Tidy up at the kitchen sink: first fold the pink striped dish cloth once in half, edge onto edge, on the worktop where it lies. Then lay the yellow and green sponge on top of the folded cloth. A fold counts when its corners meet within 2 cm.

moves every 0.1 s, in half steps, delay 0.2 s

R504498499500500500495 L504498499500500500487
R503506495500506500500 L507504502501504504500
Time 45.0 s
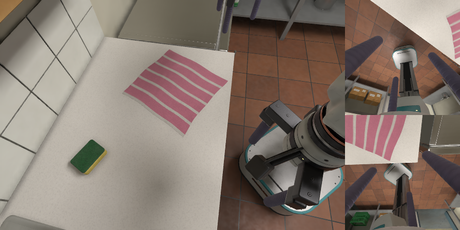C560 R540603398500600500448500585116e611494346 L541597276500600500448500585116e633514245

R503518489500516500487 L510514506501508512465
R503528481500524500500 L514522507503512518500
R504536476501532502492 L517528508504514522464
R503540474501536502500e481514482 L520534511505516526500
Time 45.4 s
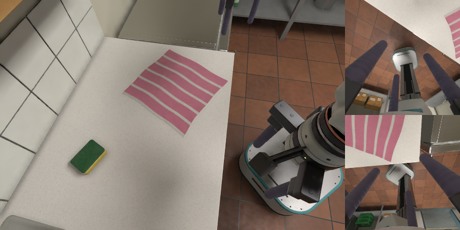C560 R540606397501600500455500589103e609494345 L542599277494600501451497587083e635514243

R503542472500536500492e480508495 L520534513505518528471
R501542473500536500500e479510493 L520534513503520526500
R501544475500536500491e476516482 L521534515503520526472
R501544475501536502500 L519534516505518526500
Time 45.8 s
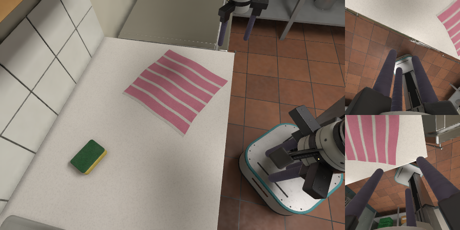C560 R540616391500600500481500598087e606497342 L545607279476597506465486593036e643512235

R501542475499536502492e479508493 L518532514505518526481e523506469
R503542474499536502500e478506504 L518528512504516524500e520506474
R503542474500536500492e477512492 L518522512503512520500
R501544475500536500500e474520482 L513512509503508512500
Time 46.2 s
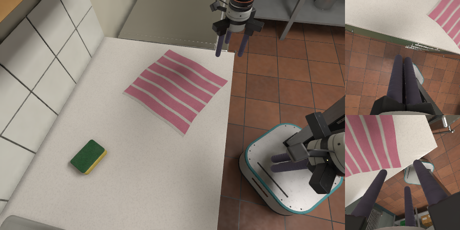C560 R540626385500600500509500600070e601500339 L549615282459590513482478596009e649512228

R500542475501536502495e474518486 L505504503502504506500
R502538477498532501500e478514494
R503532481498528501500e480508503
R503520487501518502500e487504506
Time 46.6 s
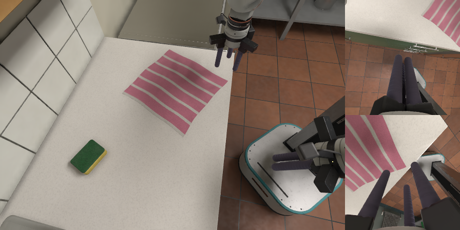C560 R540636379500600501536499593057e596503336 L550617284453586517489475596009e651512226

R501506496501508502500
hold
hold
hold
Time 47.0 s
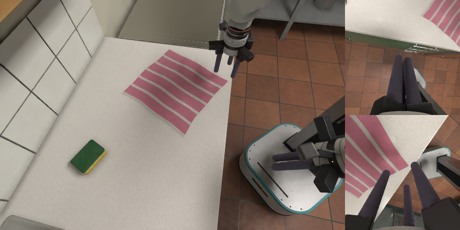C560 R540640377500600500547500588057e593504337 L550617284453586517489475596009e651512226

R502498499
hold
R504496499 L504496501
hold
R504496501 L504498501
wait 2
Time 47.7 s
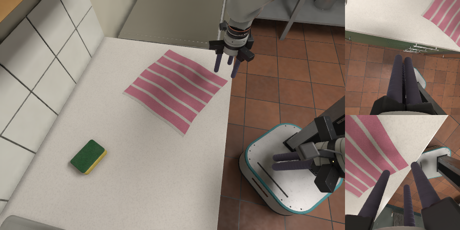C560 R540640377500600500547500588057e594504337 L551617284453586517489475596009e652512226

hold
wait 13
R496520501500498500500
R490540501
R488546501
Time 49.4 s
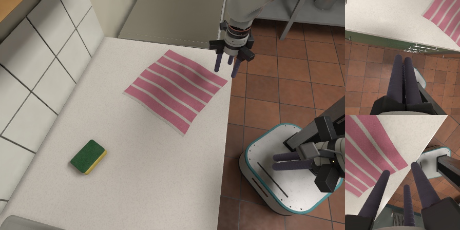C560 R540640377500600500546500589057e594503337 L551617284453586517489475596009e652512226

R490544501498498501500
R496538501
R500530500e469518502
R502526499e475518499
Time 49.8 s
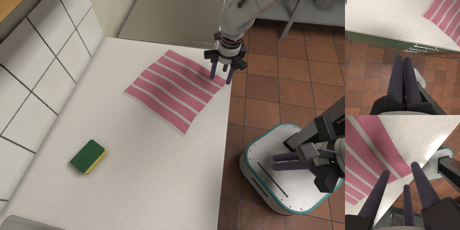C560 R537651377500600500545500589057e584507341 L550617284453586517489475596009e652512226

R502524499
R502514499
hold
hold
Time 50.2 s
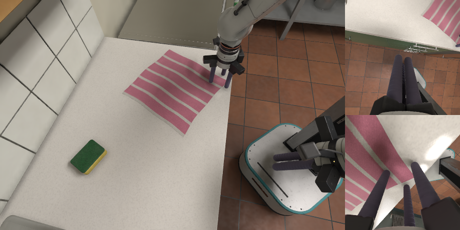C560 R537655377499600500545500589057e579509342 L551617284453586517489475596009e652511227

hold
R502510499499500498488
R498508499
R491506498499500498490
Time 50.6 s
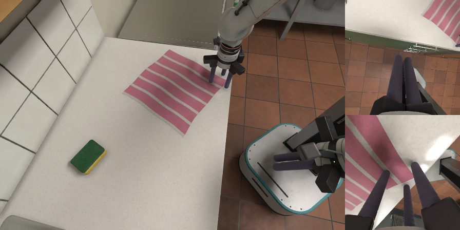C560 R537655377499600500545501589057e579509343 L551617284453586517489475596009e651512226

R489506499499500496490
R488506501499500498490
R487506499499500498490
R489506499499500498490
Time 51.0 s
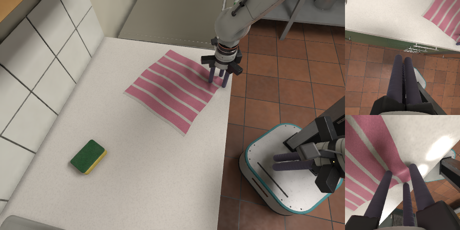C560 R535655377500600500545500589040e578510342 L551617284453586517489475596009e651512226

R488506501500500500490
R490506501500500500490
R494506500499500498490
R500504500499500498490
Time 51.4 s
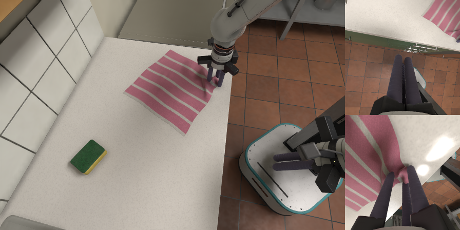C560 R531655377499600500545500589029e577511342 L551617284453586517489475596009e652512226

R499492496500498500490
R496478493500496500490
R492468488500488500492
R492464486500480500492
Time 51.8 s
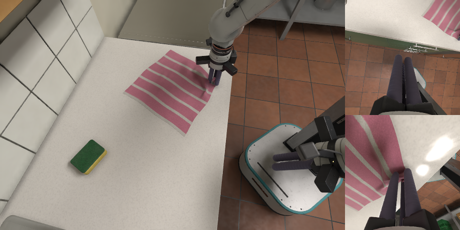C560 R530653376500600500544500590016e578511340 L550617284453587517489475596009e652512226

R492468486504476499495
R491474488506478500495e520506468
R495484491504488501495e512508474
Re502504491
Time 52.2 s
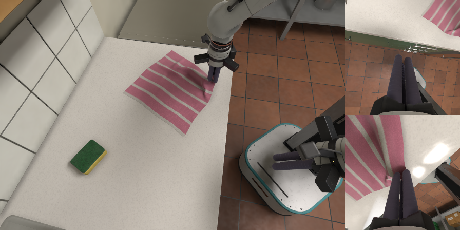C560 R528647373500600502530498595009e582509338 L551617284453586517489475596009e652511227

hold
hold
hold
hold
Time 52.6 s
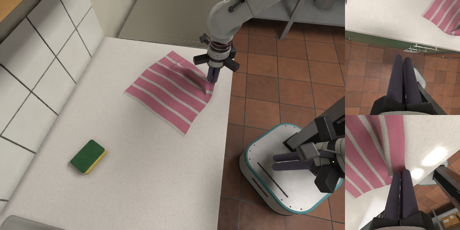C560 R527646372500600503527497596009e584510335 L551617284453586517489475596009e652511226

hold
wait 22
R496488493504492499500e505500497
R490478486508482500500e515496494
R486472479512476499500e520494488
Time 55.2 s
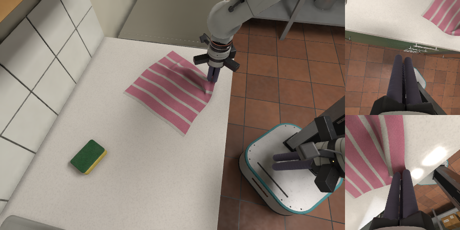C560 R527646372500600503527497596009e584510336 L551617284453586517489475596009e652511227

R483468474514470498500e521496486
R480468470514468498500e519498487
R479472468512470497500e514500490
R477474469512470497500e508502492
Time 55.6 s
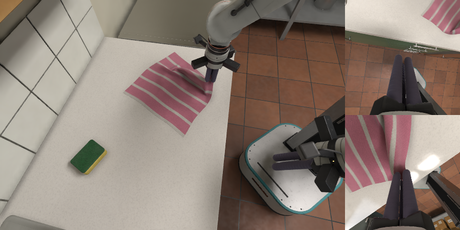C560 R524641368499599511510489599009e589508334 L551617284453586517489475596009e652511227

R477476469514470496500e504502493
R478480466513470494500e498504494
R478484465513470494500e493508496
R476490465513470494500e486510495
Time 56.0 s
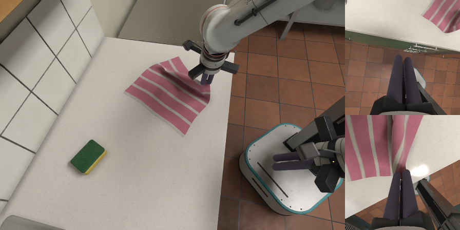C560 R518635361498598521486479597009e592507332 L551617284453586517489475596009e652512227

R476496465514470492500e480512495
R478502465514470492500e474516497
R478508465512470492500e470520498
R478512466512472492500e466524497
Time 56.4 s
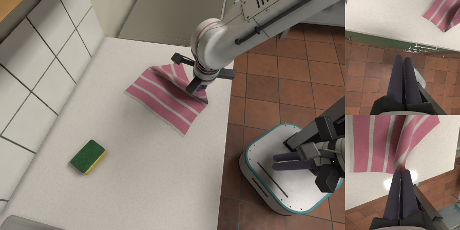C560 R513633353498595531463471588009e590509332 L551617284453586517489475596009e652511227

R478514466514472490500e464528495
R478518466514470490500e467534486
R481520468514472490500e471538479
R484520473512474491500e469536486
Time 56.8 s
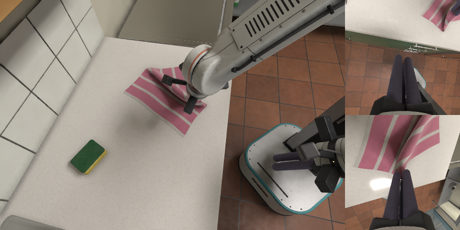C560 R507636345497592540442466574009e584513331 L551617284453586517489475596009e652511227

R488518478510478491500e466528499
R494510487505488495500
L502498501
hold
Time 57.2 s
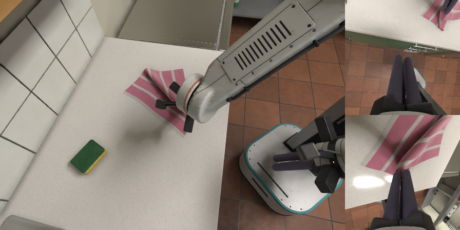C560 R503641339496588548426465557009e578519329 L551617283453586517489475596009e652511227

R502496501
hold
hold
hold
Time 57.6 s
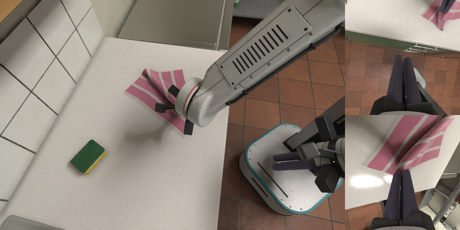C560 R503641338495588548425465556009e577520329 L551617284453586517489475596009e652511227

hold
hold
R497510490507490494500
R492522479513482488500
R489530474515478486500
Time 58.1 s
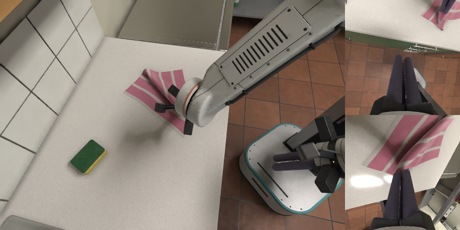C560 R502641338495587548424465555009e577520329 L551617284453586517489475596009e652511227

R487532475513478486500
R490532478509482489500
R493530483504488493523
R497518490501494498500
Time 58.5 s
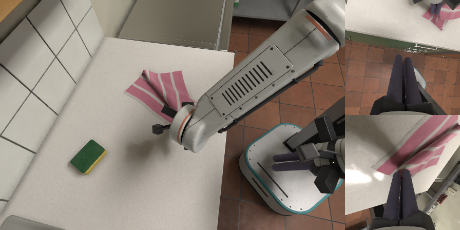C560 R499648332497582556413470539009e572529325 L551617283453586517489475596009e652511227

hold
hold
hold
hold
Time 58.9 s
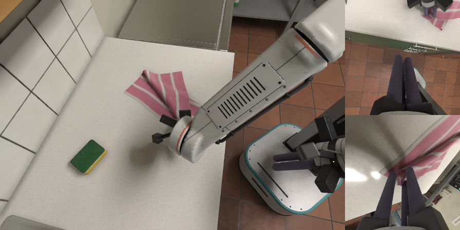C560 R499652331496582558411471535032e570534323 L551617284453586517489475596009e652511227

R502494499500500500504
R501478489
R504460476500500500504
R505450472
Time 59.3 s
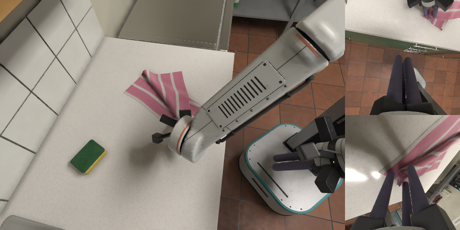C560 R499650329496582558411471535036e571534323 L551617284453586517489475596009e652511227

R505454474
R504470484
hold
hold
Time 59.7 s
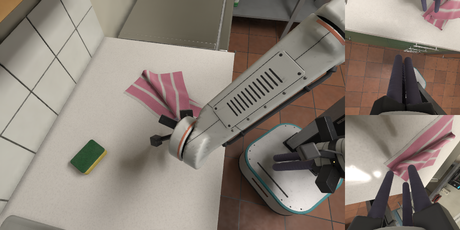C560 R499641324496582558411471535040e573531323 L551617283453586517489475596009e652511227

hold
hold
hold
hold
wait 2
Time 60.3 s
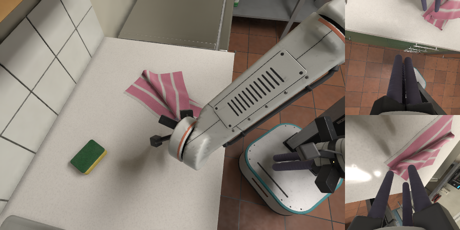C560 R499641324496582558411471535040e573530323 L551617283453586517489475596009e652511227

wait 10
R503498528492508502503
R504498555485518504504 L499500504
R505496571481524507500 L484506519
R506496577479526508503 L464514537
R504498578479528506500 L447524550e430522540
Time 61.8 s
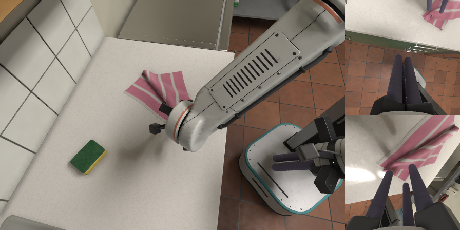C560 R500641332499586552415472545044e573527327 L550617284453586517489475596009e651511227

R504498578479528506500 L435528559500500500500e421530546
R504498576479526508500 L429530561e420536551
R504496576479526508505 L432530562e423540552
R506494575479528506500 L434528561e429544552
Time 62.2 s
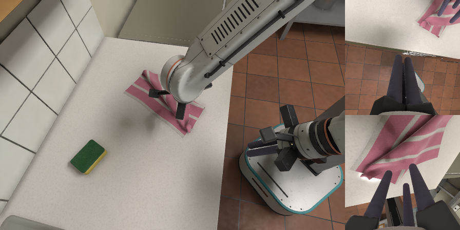C560 R500641351504594535430477568047e571515344 L535624297454587517489475596009e634517239

R506494575479528506500 L432528562e432550554
R506494575481526507500 L432530562e436556553
R503494574481526507504 L431530560e437562552
R503494574479528508500 L431528558e442568553
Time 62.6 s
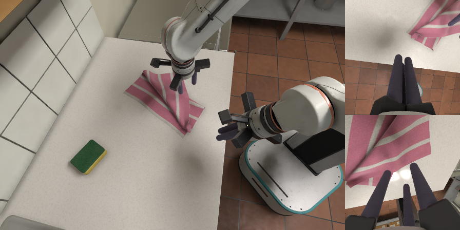C560 R501641368504598519447486584052e570509362 L520631311454587517489475596009e619527251

R505494571479526508500 L431528560e447572556
R505494563483522507500 L437532558e451576557
R503494549486518504500 L447538550
R505496526492510502500 L469546529e470564535
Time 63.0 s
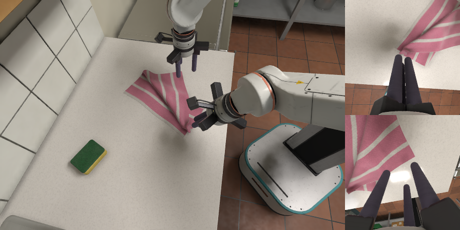C560 R501640382501600505463496593056e571506378 L506638323454587517489475596009e610538260

R504496507498504501503 L489550511e479560508
L499544496e486548495
R503496497 L503536489e491540490
L503528489e492536488
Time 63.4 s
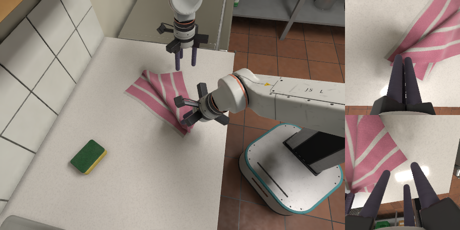C560 R501640387500600499470501595056e572506387 L500649330454587517489475596009e604552267

L504522493e493534489
L503510495
hold
hold
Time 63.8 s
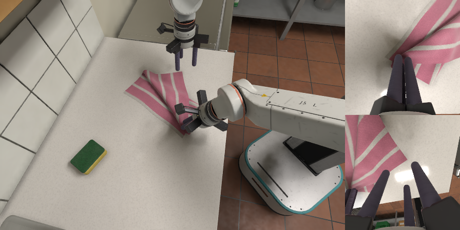C560 R502640387500600499470501595059e572506386 L499653328453586517489475596009e603557264

hold
hold
hold
R501498496
hold
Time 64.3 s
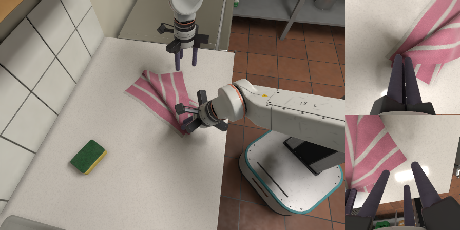C560 R502640387500600500470501595059e571506386 L499653328452586517489475596009e603558264

hold
hold
hold
hold
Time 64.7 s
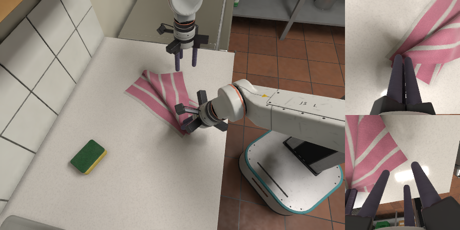C560 R501640386500600500470501595059e571506386 L499653328452586517489475596009e603558264

hold
R489516497501496502500
R477534498502492501500
R475542499502490499500
R476542496500490500500
R485536498
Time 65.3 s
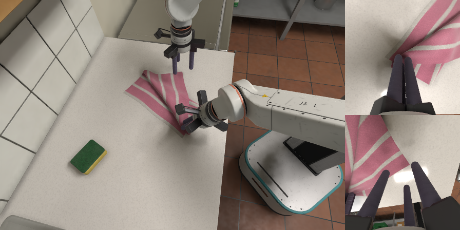C560 R498645386500600501466500594059e568509386 L499653328452586517489475596009e603558264

R494530500
R500528500
R502524499
R502512499
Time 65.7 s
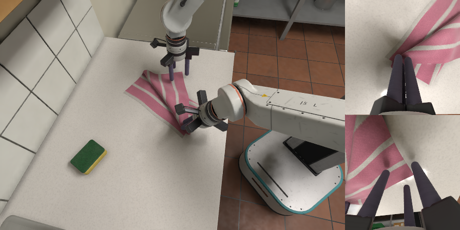C560 R495653386500600500463500593059e561515386 L500653328453586517489475596009e603558264

R504506499
hold
hold
R498504492500500500490
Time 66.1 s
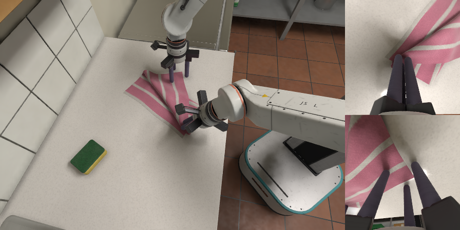C560 R495655386500600500463500593059e560517387 L500653328452586517489475596009e603558264

R494504485502500499490
R491504484502500499490
R490504484500500500490
R490504484500500500490
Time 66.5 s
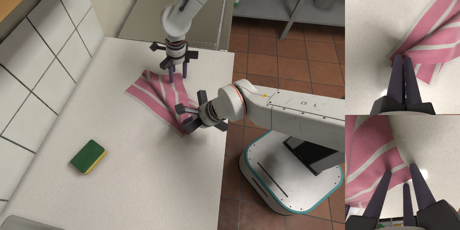C560 R493655384500600500463500593049e560517386 L500653328452586517489475596009e603558264

R492504486502500499490
R491504484502500499490
R492504486500500500490
R497504490500500500490
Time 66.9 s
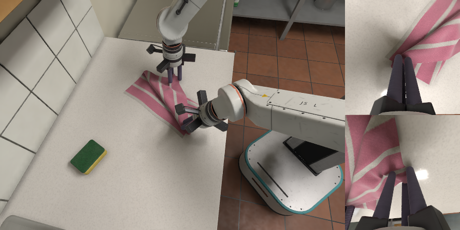C560 R491655381500600500462500593028e558519384 L500653328452586517489475596009e603558264

R501502498500500500490
R501490498500502500491
R499476498500506500495
R496464493502512499495
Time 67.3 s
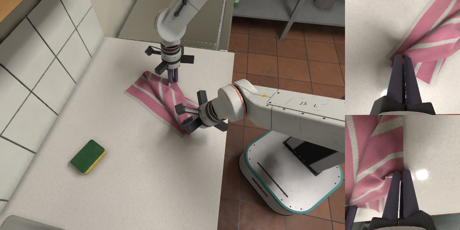C560 R490655380500600500462500593010e558519383 L499653328452586517489475596009e603558264

R494462491501516498495
R496474493499512498500
hold
hold
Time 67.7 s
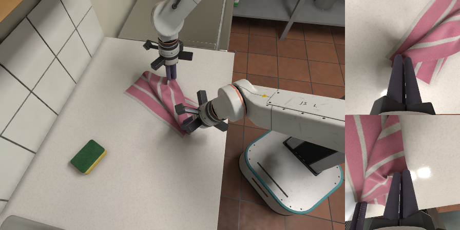C560 R488648378501600500471500596009e560517380 L499653328453586517489475596009e603558264

hold
R502498499
hold
R502498501
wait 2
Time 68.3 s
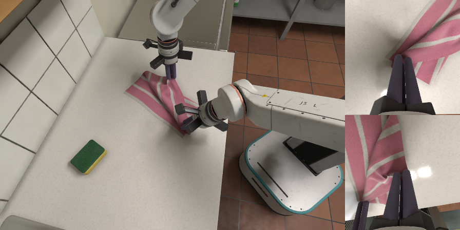C560 R488648378501600500472500596009e560516380 L499653328453586517489475596009e603558264

hold
R490486494501510498500
R476472488502520493500
R462464481502526491500
R449464479502532491500
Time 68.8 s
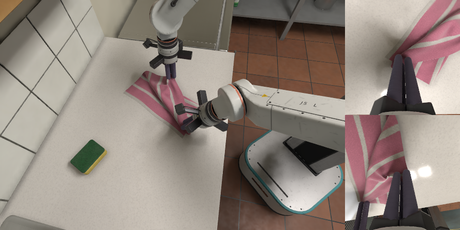C560 R488647378502600500475500597009e560516380 L500653328452586517489475596009e603558264

R437472476504534491500
R433484473504534493500
R435498476504532493500
R441508481505528495500
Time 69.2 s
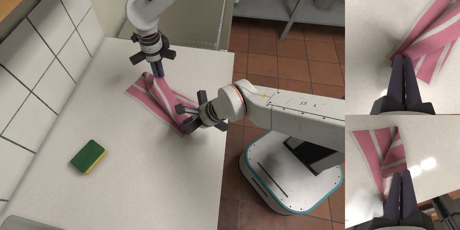C560 R476640374509600501498499600009e554524374 L500653328452586517489475596009e603558264

R448516485503526495500
R457522485503526495500
R468522490503522497500
R484512494
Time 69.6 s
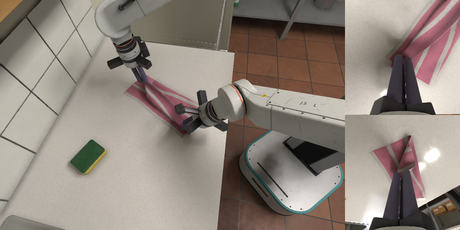C560 R462641369515599502520495598009e545541370 L499653328453586517489475596009e603558264

hold
hold
hold
hold
